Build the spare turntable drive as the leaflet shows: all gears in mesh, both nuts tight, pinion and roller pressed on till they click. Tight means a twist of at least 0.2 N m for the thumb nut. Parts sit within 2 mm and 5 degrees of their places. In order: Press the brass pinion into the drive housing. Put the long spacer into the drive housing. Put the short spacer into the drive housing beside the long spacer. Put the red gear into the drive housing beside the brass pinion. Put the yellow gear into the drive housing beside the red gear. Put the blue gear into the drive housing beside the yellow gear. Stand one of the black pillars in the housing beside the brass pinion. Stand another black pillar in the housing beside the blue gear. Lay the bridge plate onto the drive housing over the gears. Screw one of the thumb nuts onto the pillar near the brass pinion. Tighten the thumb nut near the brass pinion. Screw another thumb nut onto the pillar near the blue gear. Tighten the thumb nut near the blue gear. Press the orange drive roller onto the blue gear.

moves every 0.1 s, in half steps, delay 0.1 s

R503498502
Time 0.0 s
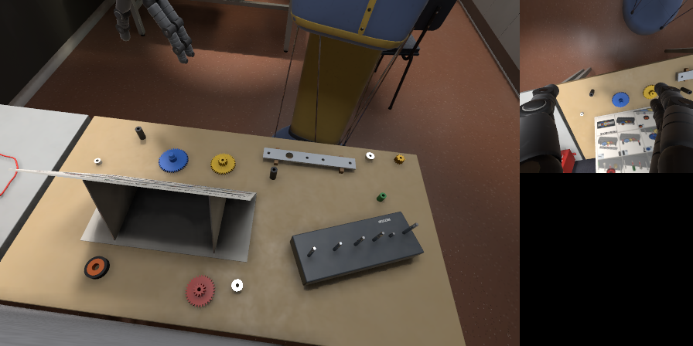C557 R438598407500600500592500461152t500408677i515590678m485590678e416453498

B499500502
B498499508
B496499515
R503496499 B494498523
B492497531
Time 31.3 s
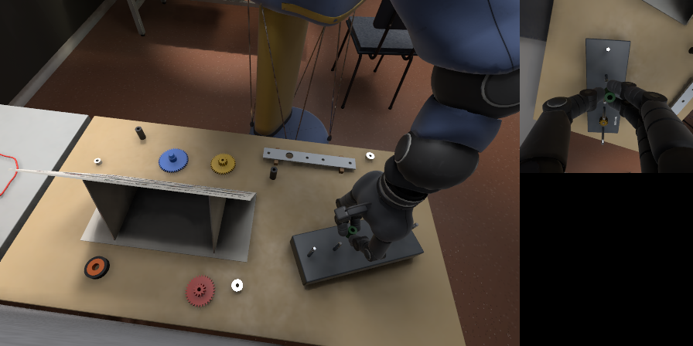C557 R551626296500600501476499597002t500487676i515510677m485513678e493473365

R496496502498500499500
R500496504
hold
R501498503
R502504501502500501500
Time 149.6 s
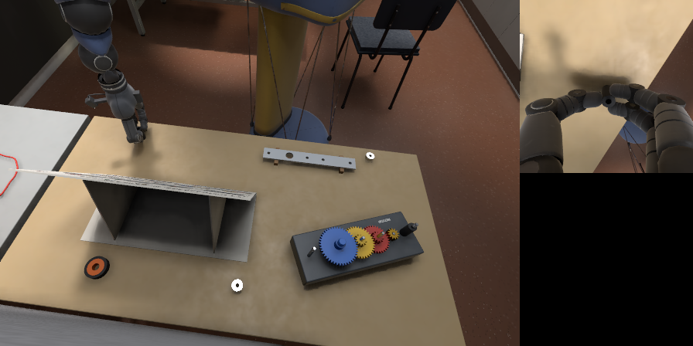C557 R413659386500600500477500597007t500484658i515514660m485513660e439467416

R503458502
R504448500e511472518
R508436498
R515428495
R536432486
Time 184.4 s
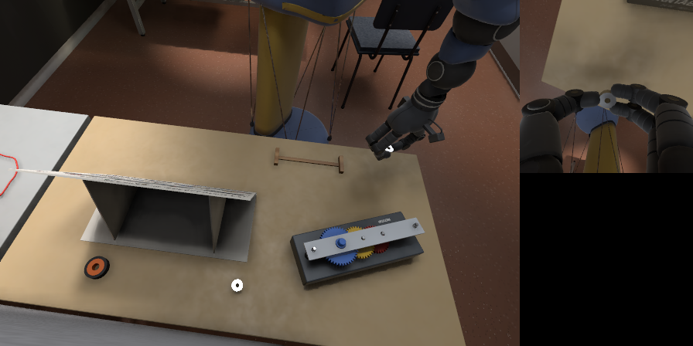C557 R594640358500600500407500465014t500480658i515516660m485516660e529465360

R500466424500464500500
R499466423500464500500
R499464426497464501500
R499464426497464501500
R499466426499464502500
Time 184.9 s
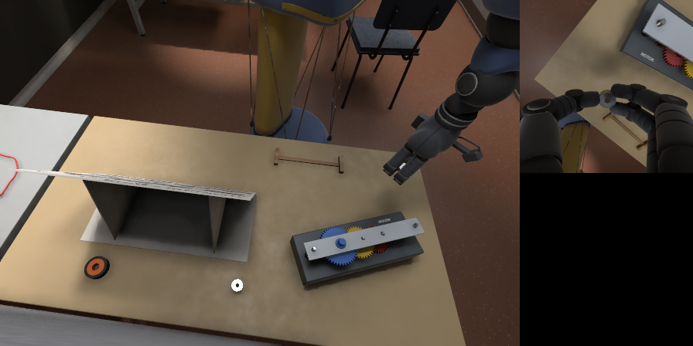C557 R594631336500600500424500435013t500480658i515515660m485516660e525462363

R499474423500464500500
R500482424498464499500
R498496427497466501500
R499510434497470501500
R498522448498480499500
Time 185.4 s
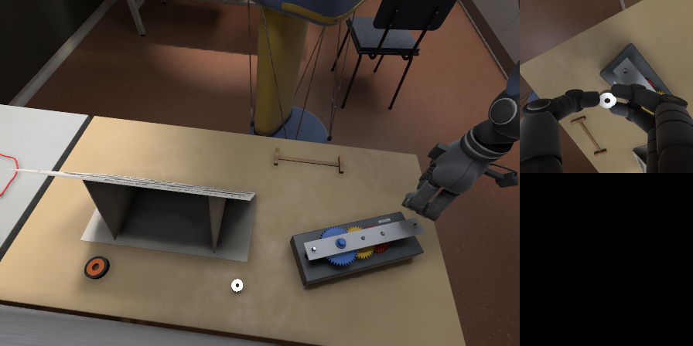C557 R594629316500600500449500414013t500480658i515515660m485516660e531462362

R499524462498490499500
R497520477
R498514487
R500504496498500499500
R500498500
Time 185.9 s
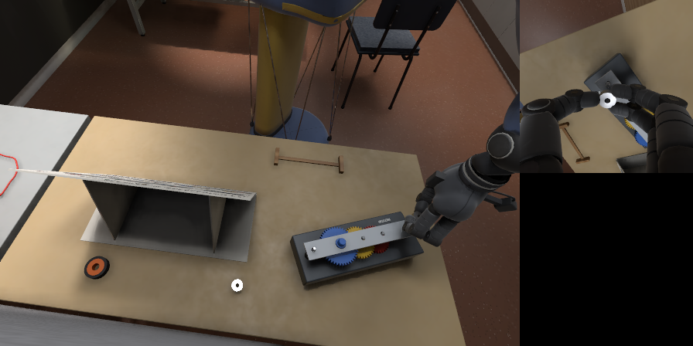C557 R594635309500600500453500412013t500480658i515515660m485516661e534466359

hold
hold
R503500502
R507502500
R510502499499500502500
R509502501
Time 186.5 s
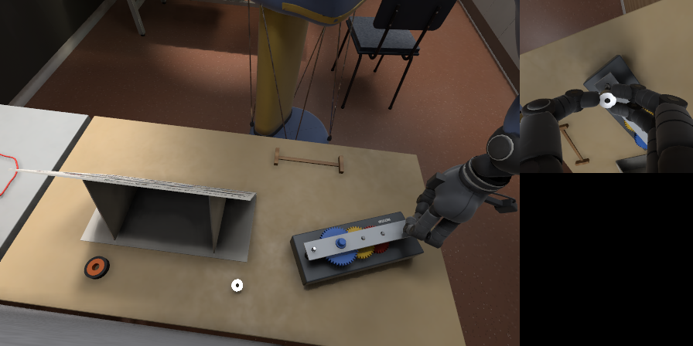C557 R595636308500600500453500412013t500480658i515515660m485516661e536467358

R506502501499500502500
R503504502
R501504503
R501502503
hold
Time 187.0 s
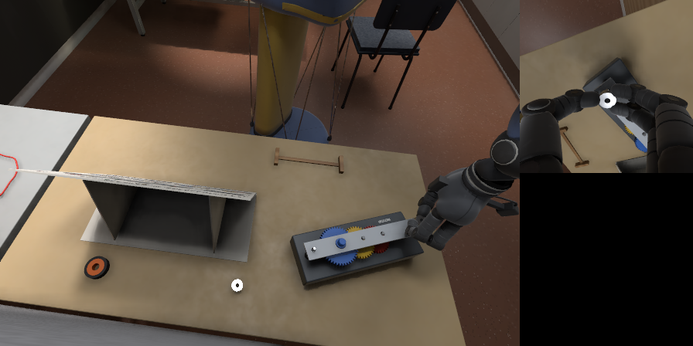C557 R596638308499600499453499412013t500480658i515515660m485516661e538468358

hold
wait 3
R499498502
hold
hold
R499498502
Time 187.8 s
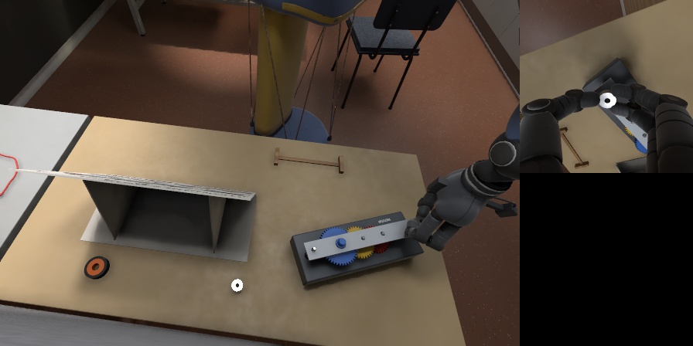C557 R596638308499600499453499412013t500480658i515515660m485516661e538468357

hold
R501500503
hold
R500498504
R501498503
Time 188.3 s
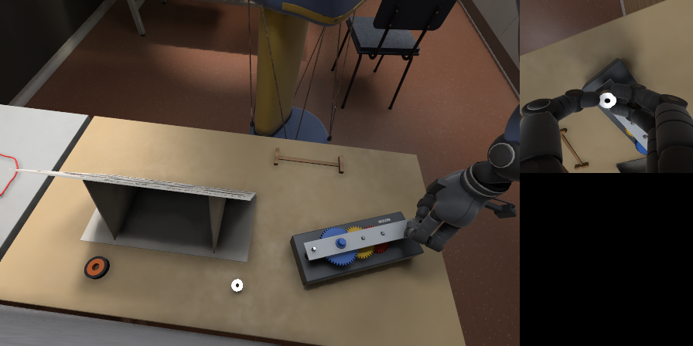C557 R596639308499600499453499412013t500480658i515515660m485516660e539469357

R501500503m500495498
R501500503
R501500503
hold
R501496503
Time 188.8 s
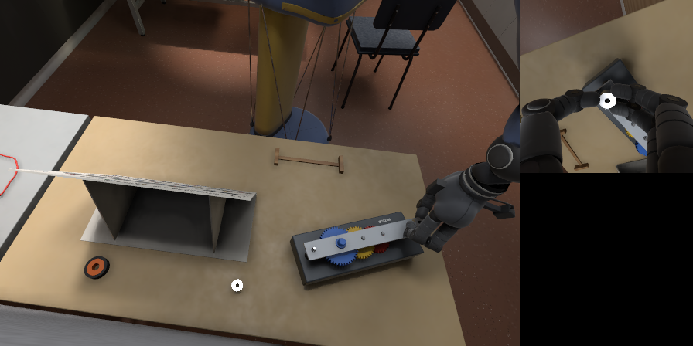C557 R596640308499600499453499412013t500480658i515515660m485515660e539469357

hold
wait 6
R498496503
hold
hold
hold
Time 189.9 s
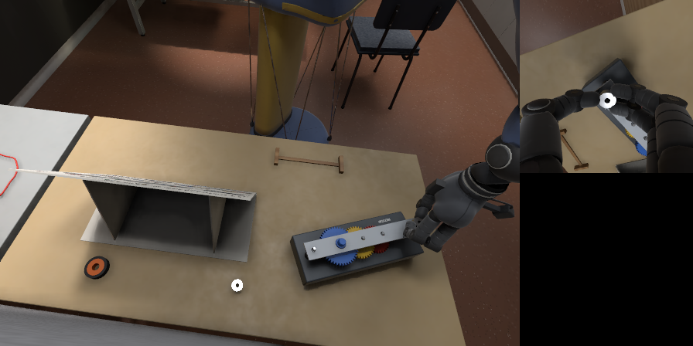C557 R596640308499600499453499412013t500480658i515515660m485515660e539469357

R501498503
hold
R500498504
R500498504
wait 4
R500500504
hold
R499496502
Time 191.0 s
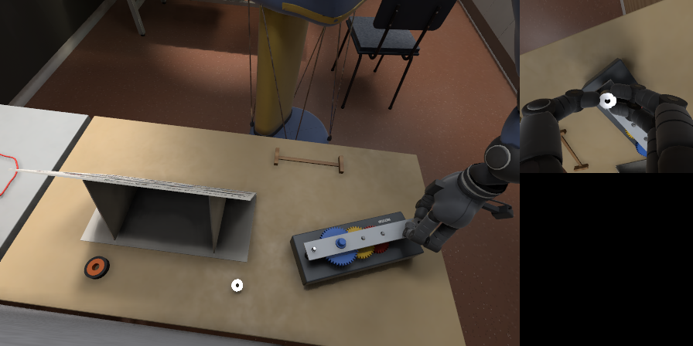C557 R596640308499600499453499412013t500480658i515515660m485515660e539470357

hold
R500496504
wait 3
R501496503500514500500
R501498503500532500500
R501498503500550500500
R501498503499564502500
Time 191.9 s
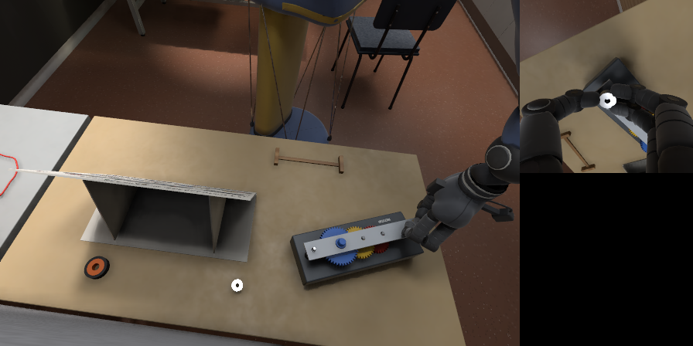C557 R596640308499600500439499420013t500480658i515515659m485515661e536472356

R501498503497576501500
R501498503498584499500
R501498503500588500500
R501498503500588500500
R501498503500588500500
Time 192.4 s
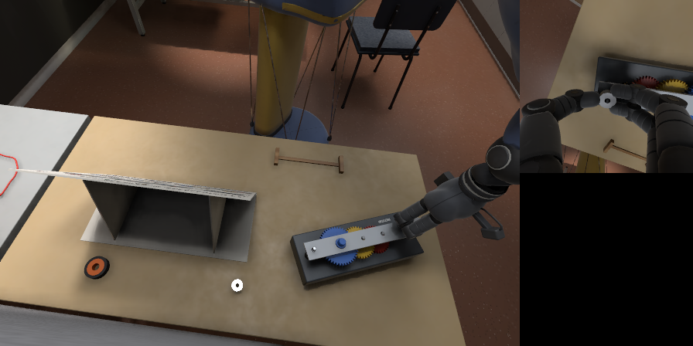C557 R596640307498600500401498483013t500480658i515515659m485515661e527479352

R499498502500588500500
R501498503500588500500
R501498503498588499500
R501498503500588500500
R501498503500588500500
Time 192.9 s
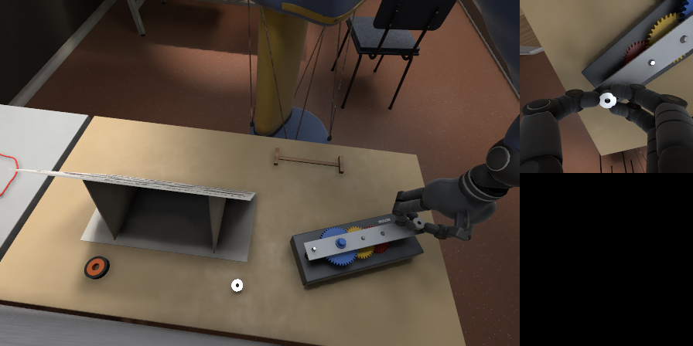C557 R596640307500600501421499562013t500480658i515515659m485515660e518488350

R501498503499588502500e477542489
R501498503499588502500
R501498503500588500500
R500498504500588500500
R500498504498588499500
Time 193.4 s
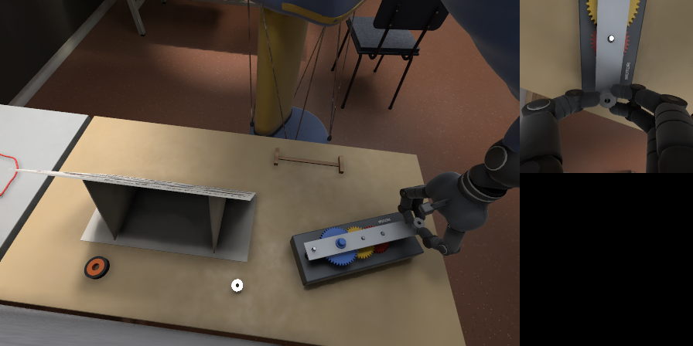C557 R596640307500600501493499600013t500480658i515515659m485515660e511497348

R500498504500588500500
R500496504500588500500
R500498504500588500500t500504499i500498500m500496497
R500498504500586500500
R498496503500588500500e491528495
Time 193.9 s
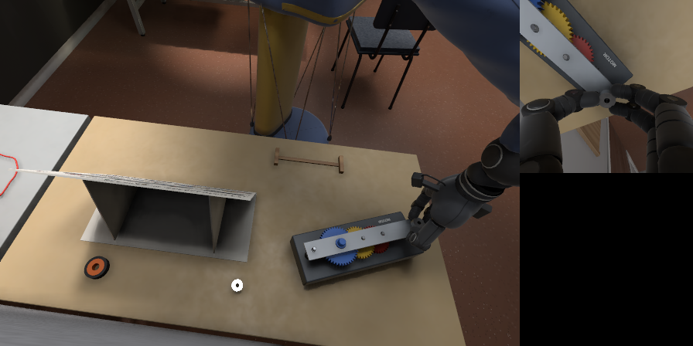C557 R596640307501600500574499567013t500479658i515515660m485515660e506503348

R500498504500588500500
R500498504500588500500
R500498504500588500500
R500498504500588500500
R500498504500588500500e496522495
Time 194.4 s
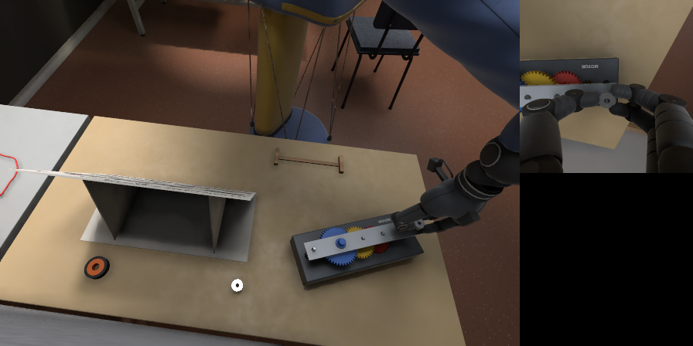C557 R596640307501600499599499490013t500480658i515515660m485515660e504508347

R500498504498588499500
R500498504497586501500
R501498505500586500500
R502498504500580500500e513494498
R501498503500572500500
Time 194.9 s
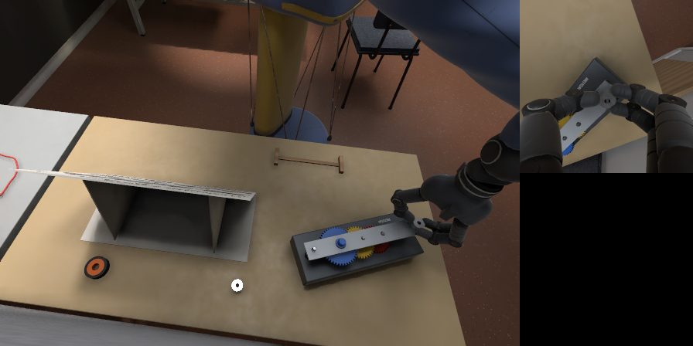C557 R596640308500600499562499421013t500480658i515515660m485515660e503510347

R501498505500556500500
R500500504500540500500
R501498503498520499500
R501498503498506499500
hold
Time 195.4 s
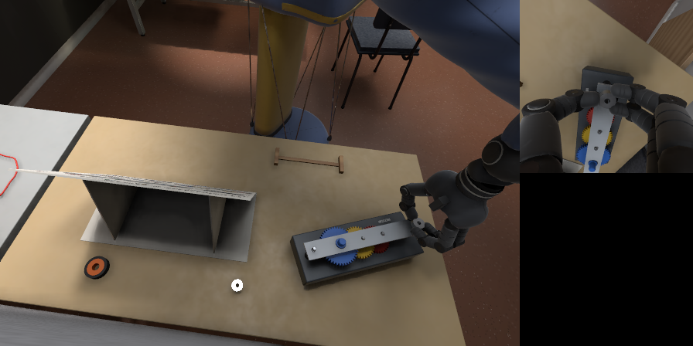C557 R596640308500600498534498406013t500480658i515515660m485515660e503510347

hold
Rt500502499i500499499m500498499
Rt500501500i500499500m500499500
Rt500498500i500502500m500502500
Rt500497500i500503500m500503500
Rt500496500i500504500m500504500
R500498504t500495500i500507500m500507500
Rt500498500
Rm500504500
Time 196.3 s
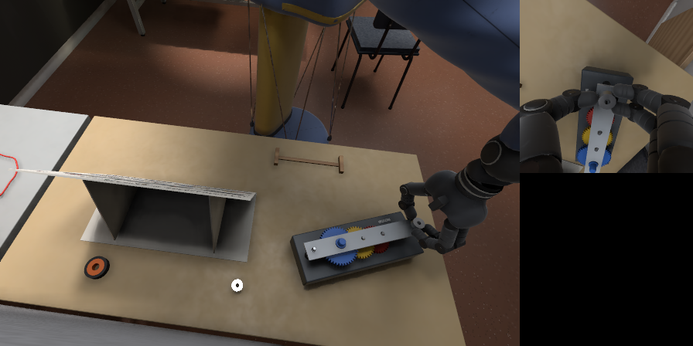C557 R596641308500600498534498406024t500475658i515520660m485521660e503510347

hold
hold
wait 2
R501496503500492500500
R499496502500474500500
R499494502500452500500
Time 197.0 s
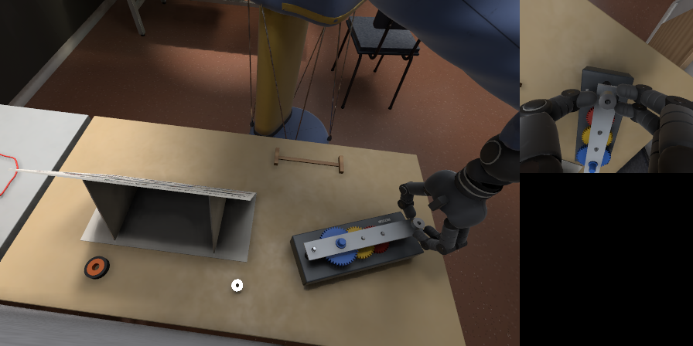C557 R596641308500600498539498408026t500475658i515523660m485524660e504510347

R498494503500434500500
R498496503500420500500
R499496502500410500500
R499496502500406500500e524464502
R497496501500404500500
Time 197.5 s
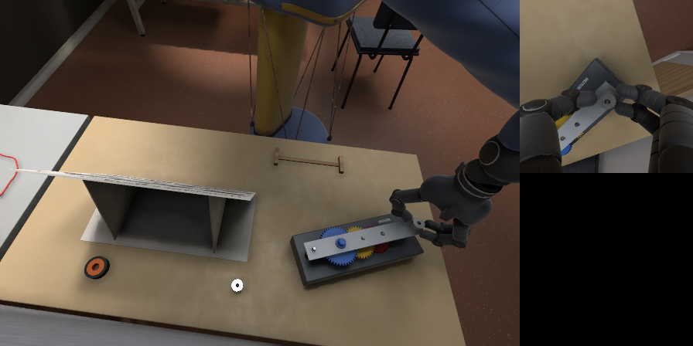C557 R596641308501600499589499455026t500475658i515523660m485524660e506504347

R499494502500402500500
R497496501500402500500
R500494500500402500500
R500494500500402500500
R501494503499402502500
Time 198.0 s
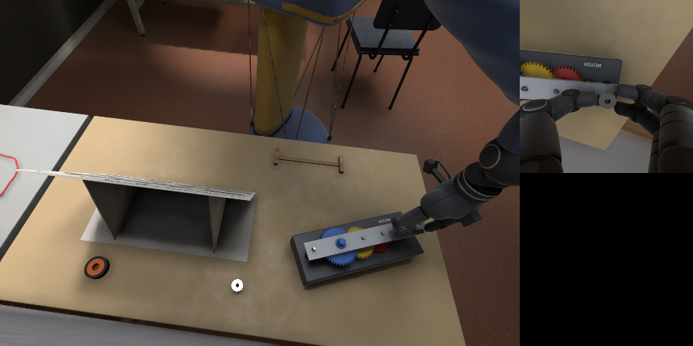C557 R596640307501600500590499544026t500475658i515523660m485524660e511495349

R501496503500402500500
R501496503500400500500
R501496503500400500500
R501496503498400499500
R501496503498404499500
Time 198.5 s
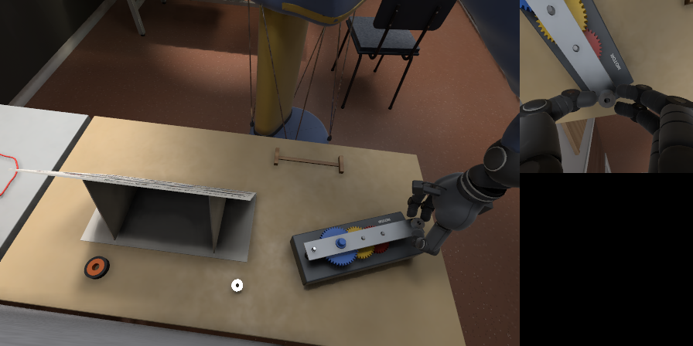C557 R596640307500600501517499599026t500475658i515523660m485524660e520485351

R501496503500412500500
R501498503500414500500e527488502
R501498503500406500500
R498498503500400500500
R501494503498396499500
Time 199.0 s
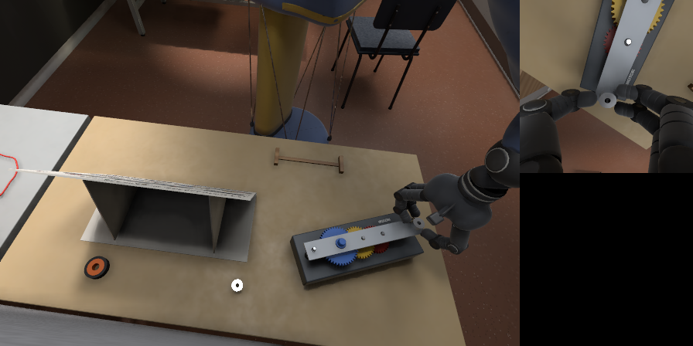C557 R596640307499600501435499576026t500475658i515523660m485524660e529478353

R500494504498396499500
R500496504500398500500
R500496504501398498500
R500496504501396498500
R497496505500400500500e529490505
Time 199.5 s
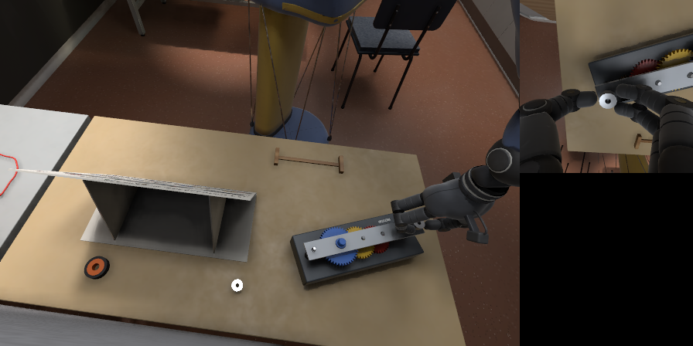C557 R596640307499600501401499489026t500475658i515523660m485524660e542468357

R498496503498408499500e483518490
R498496503501424498500e462530482
R496496502500442500500
R501496503500462500500
hold
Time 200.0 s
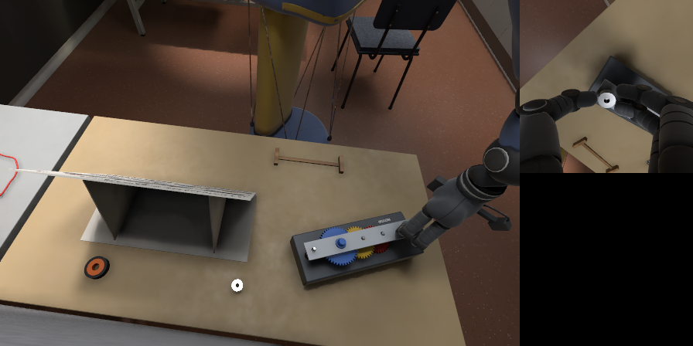C557 R596640307500600500435500424026t500475658i515523660m485524660e540469357

R502496504500496500500
hold
hold
hold
R498496503t500505500i500497500m500497500
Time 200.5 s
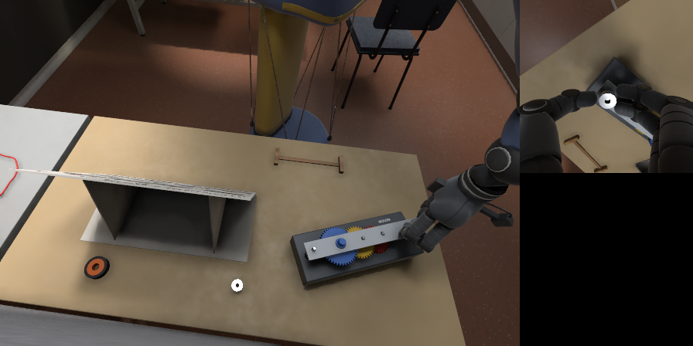C557 R596640308500600500436500423026t500475658i515523660m485524660e540469357

R497494505t500507500i500495500m500495500
Rt500506500
Rt500499500i500495500m500495500
Ri500500501m500495500
R499496502500504500500i500501500m500495500
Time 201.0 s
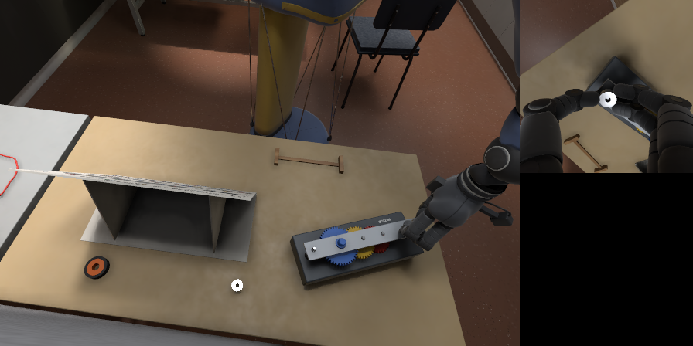C557 R596640308500600500436500423018t500478659i515519660m485518660e539469357

R499496502500518500500i500501500m500499500
R501496503500534500500t500503499i500498499
R501496503500554500500t500504498i500496499m500500499
R501496503500572500500m500499499
R500498500500588500500i500497499m500498499e456544481
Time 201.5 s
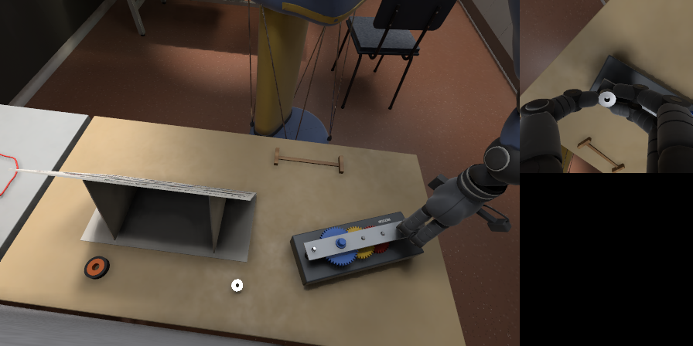C557 R596640308500600501415500448017t500478658i515518660m485517660e534473355

R500498500500596500500t500503499m500498499
R499496502500600500500t500503499m500497499
R499496502500600500500
R499498502500600500500t500505498i500497499m500496498
R499498502500600500500
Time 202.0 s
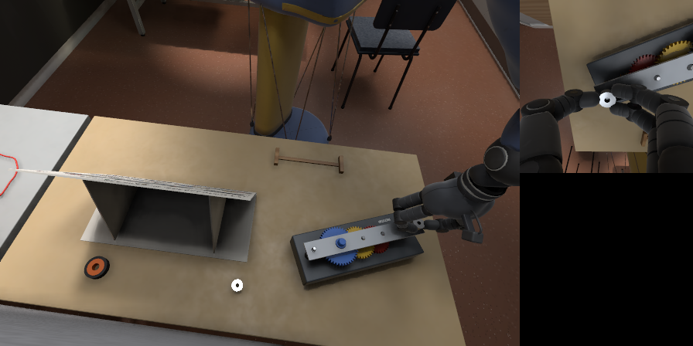C557 R596640307501600501406500535014t500479658i515516659m485516660e521483352

R499498502500600500500
R496498502500600500500
R496496502500600500500
R496496502500600500500t500504499
R496498502500600500500
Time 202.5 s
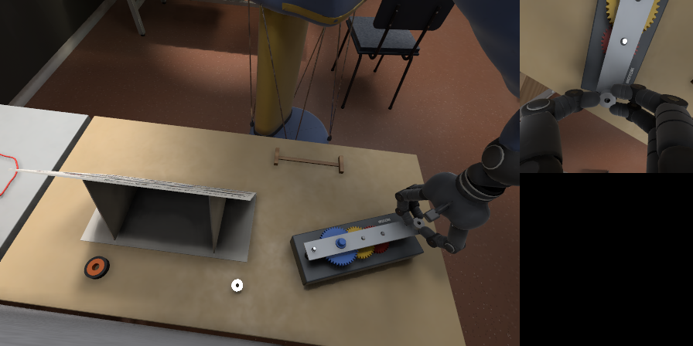C557 R596640307501600500483500599013t500480658i515516659m485516659e513492349

R496498502500600500500
R498498503502600501500
R498498503502600501500
R497498505500598500500e479540492
R497498505498596499500
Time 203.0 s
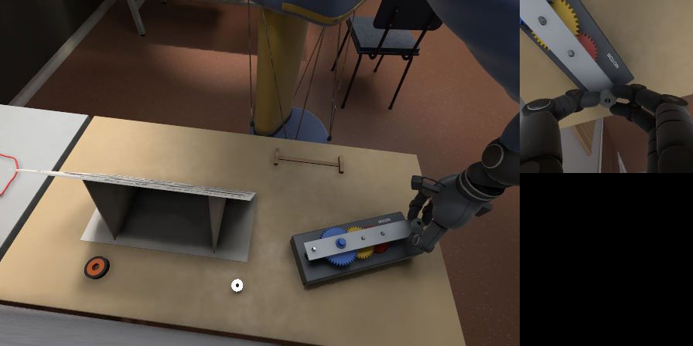C557 R596640307501600500563500578013t500480658i515516659m485516659e507501348

R497498505501594498500
R500496504501594498500
R500498504500596500500
R500498504500596500500
R500496504500594500500
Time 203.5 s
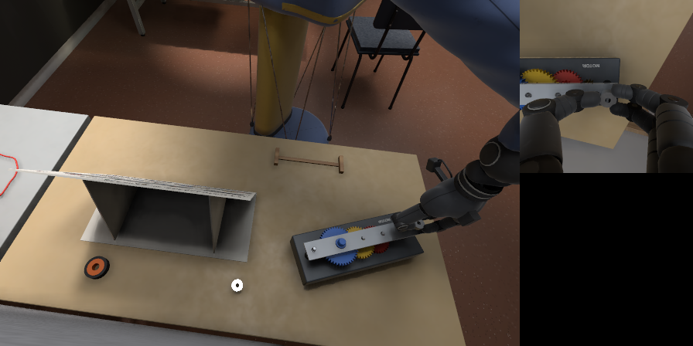C557 R595640307501600499600499499013t500480658i515516659m485516660e504506347

R500496504500594500500
R500496504500592500500e496524495
R500496504501586498500
R500498504501570498500
R500496504500552500500
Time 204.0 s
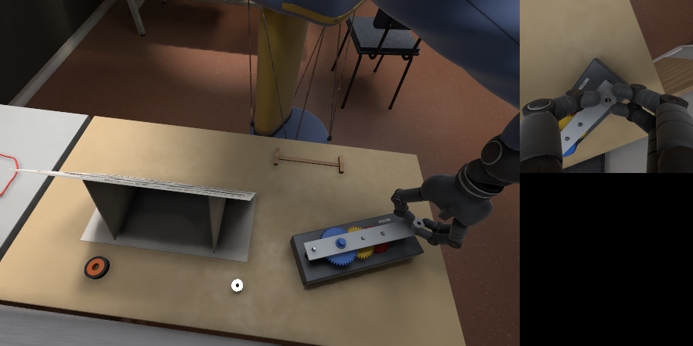C557 R595640308500600499566499425013t500480658i515516660m485516660e503510347

R498496503500532500500
hold
R498496503500502500500
hold
Rm500495498
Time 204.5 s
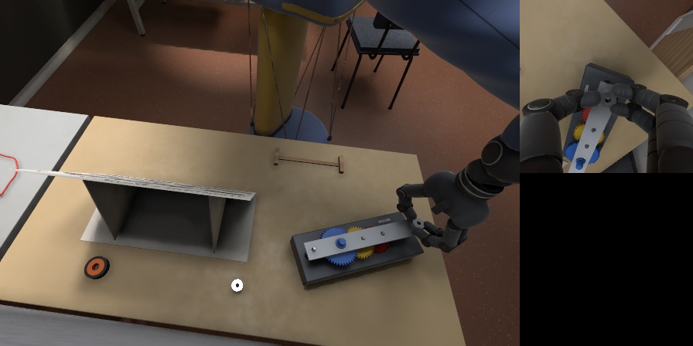C557 R595640308500600500550500413013t500480658i515516660m485516660e503511347

Rt500501499i500498499m500498499
Rt500499500i500501500m500501500
Rt500498500i500502500m500502500
Rt500497500i500503500m500503500
Rt500496500i500504500m500504500
Rt500496500i500506500m500506500
Ri500506500
R501496503
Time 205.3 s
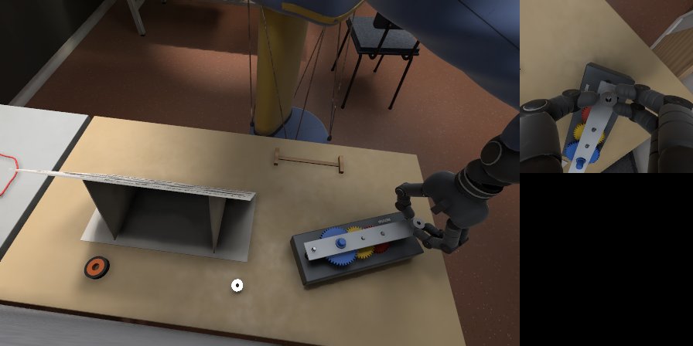C557 R595640308500600500550500413025t500475658i515523660m485523660e503511347

Ri500501500
hold
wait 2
R499496502500490500500
R498496503500472500500
R500498504500450500500
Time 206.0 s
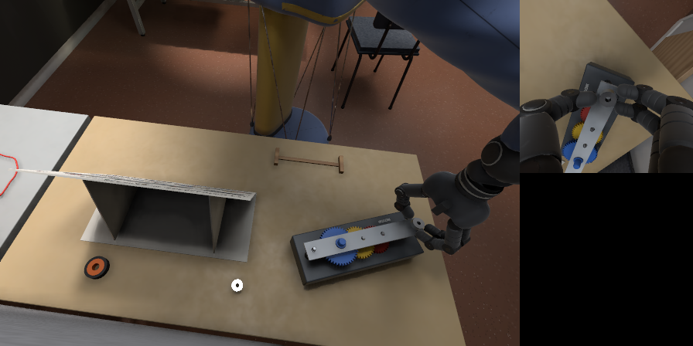C557 R595640308500600500558500419027t500474658i515524660m485524660e503510347

R501498503498432499500
R501498503498416499500e507494500
R499496502500406500500
R499496502500404500500
R500496500500402500500e514486499
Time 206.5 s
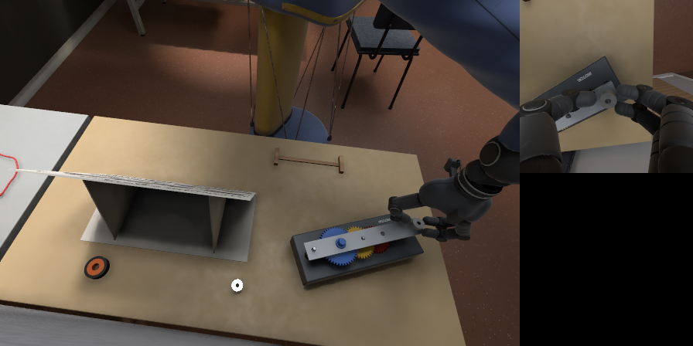C557 R595640308501600500599499484027t500474658i515524660m485524660e504506347

R499496502499402502500
R499494502500402500500
R499496502500402500500
R499496502500402500500e518482501
R501494503500402500500
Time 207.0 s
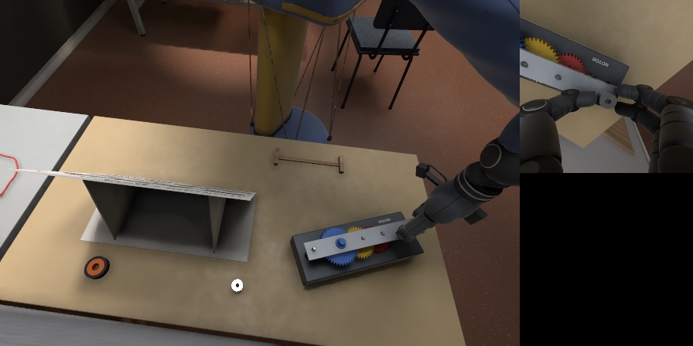C557 R595640307500600500572500569027t500474658i515524660m485524660e508500348

R501496503500402500500
R501496503500402500500
R501496503500402500500e525480501
R501496503498402499500
R501496503498400499500
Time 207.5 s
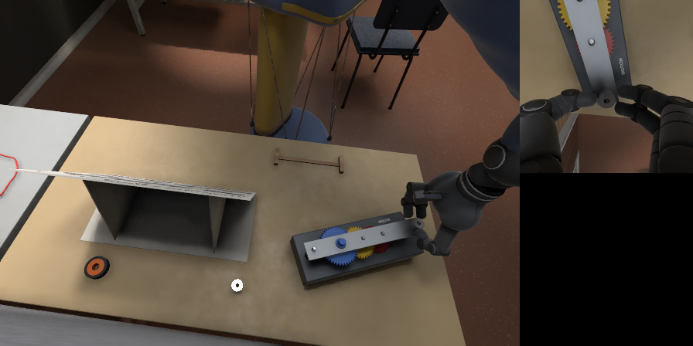C557 R596640307500600501488499599027t500474658i515524660m485524660e513493349

R501496503500400500500
R501494503500400500500
R501496503498398499500
R500496504498398499500
R500496504500398500500
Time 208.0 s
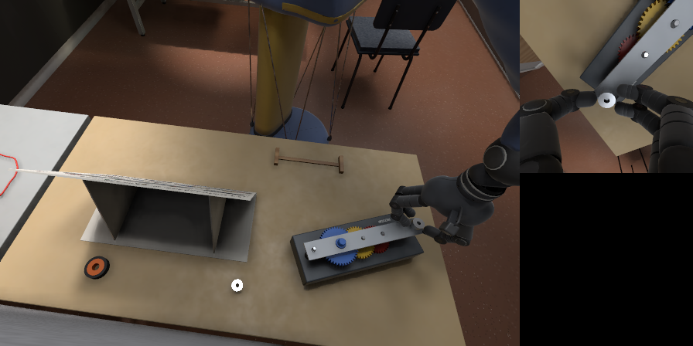C557 R596640308500600500408500539027t500474658i515524660m485524660e522483351

R500496504500396500500
R500498504500396500500
R500496504500396500500e540478507
R500496504500398500500
R498496503500406500500
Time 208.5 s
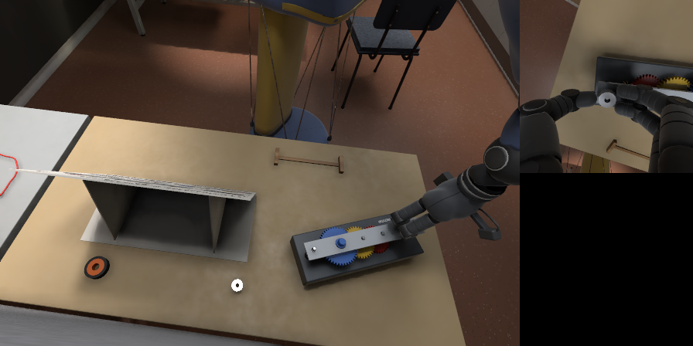C557 R596640308499600500412499453027t500474658i515524660m485524660e533473355

R498494503500416500500
R498496503500432500500
R498496503501450498500
R498496503501474498500
R499496502498492499500
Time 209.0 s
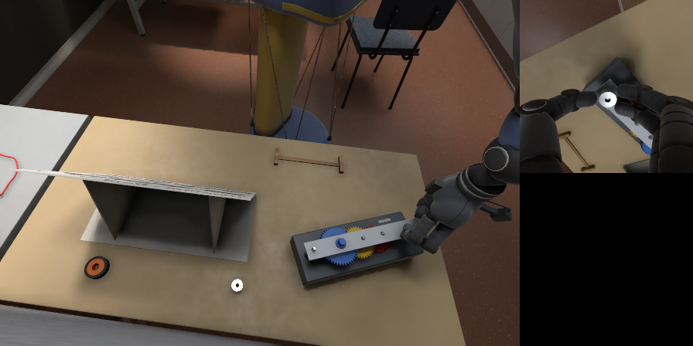C557 R595640308500600500450500414027t500474658i515524660m485524660e540468357

hold
R501496503
Rt500504500i500497500m500497500
Rt500505500i500495500m500495500
Rt500505500
Rt500504500i500495500m500495500
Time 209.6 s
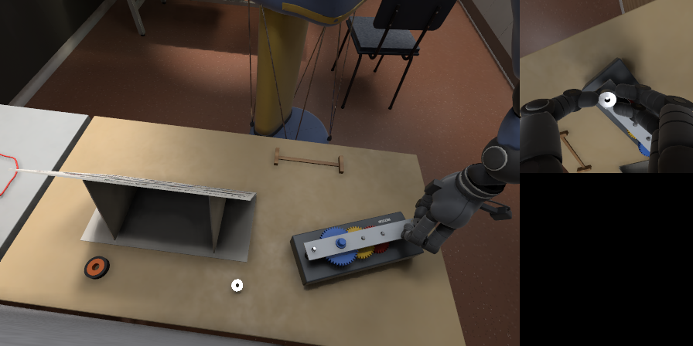C557 R596640308500600499450499413020t500478658i515520660m485520660e540468357

Rt500498500i500495500m500495500
Ri500500501m500495500
Ri500501500m500499500
R501496503t500503499i500499499
Rt500505498i500497498m500499498
Rt500503499i500498499m500499499
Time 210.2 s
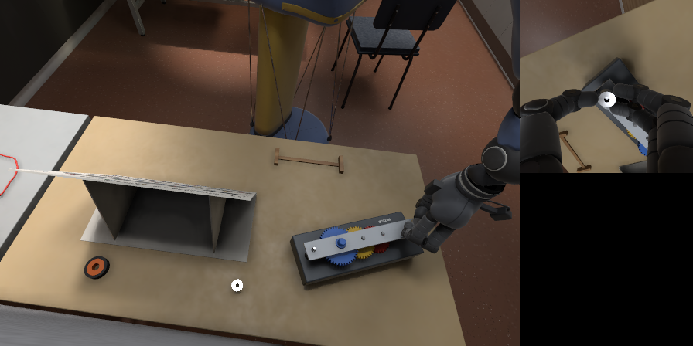C557 R596640308500600499450500413017t500478658i515518660m485517660e540468357

Rt500503499i500497499m500498499
hold
Rt500503499i500497499m500497499
hold
R501496503500502500500i500497499
R501496503500514500500t500504499
R501496503500530500500
R499496502500550500500m500497499
R499496502500568500500t500504498i500496499
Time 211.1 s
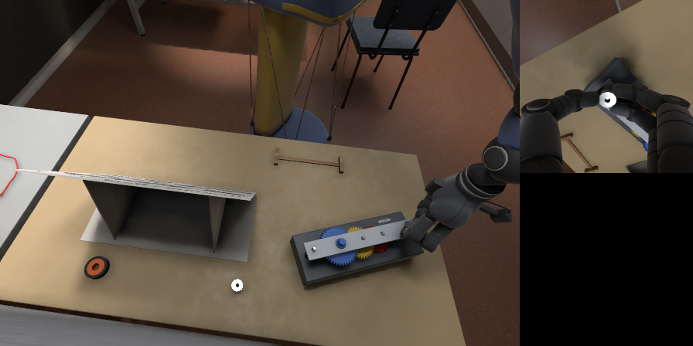C557 R596640308500600500437500422016t500479659i515518660m485517660e537470356

R500496500500582500500m500496498
R500496500500592500500i500496498
R502496501499594502500
R502496501499594502500
R501496503500594500500
